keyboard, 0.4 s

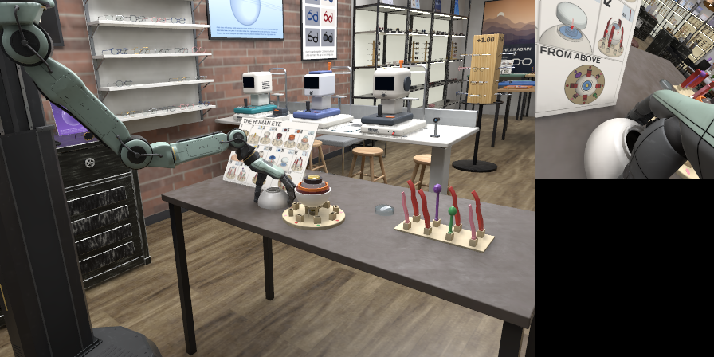R 3 495 1383, 2 100 0, 100 -2 -8, 110, tips 20 -9 148, 28 120 150, 5 121 150, -16 115 145. Base. Camera 1314, -1 29 96, 100 4 0

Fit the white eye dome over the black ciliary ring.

> r23 x15
